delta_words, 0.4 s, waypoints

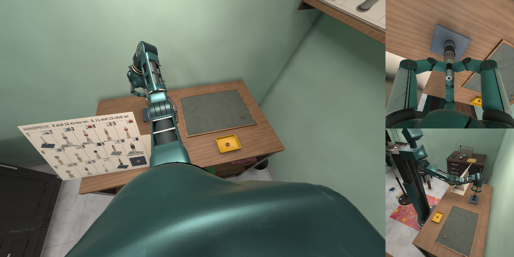R -251 514 515, 0 100 0, 99 0 11, 13, tips 0 -16 136, 12 7 136, -13 8 135. Base. Camera 1493, 0 86 52, 100 0 0

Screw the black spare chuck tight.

R right 0 cw 51 close 13t500515490i482489484m518490485 B500500499
